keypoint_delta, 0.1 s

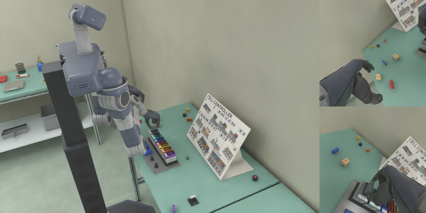R -119 882 1345, 1 100 1, 92 -1 38, 16, tips 15 26 124, 15 69 125, 6 45 62, -10 42 56, -22 42 51. L -242 835 1579, 0 100 0, -95 0 -30, 74, tips 15 -2 124, 24 -91 125, 6 -91 125, -10 -40 66, -21 -39 60. Base. Camera 986, -5 49 87, 100 9 0

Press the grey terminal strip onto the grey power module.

R500500499515499506486499494t502519495i503481495m500500500r500500500l500500500 L500500500496500499504500502t500501500i500500500m500500500r500500499l500500500
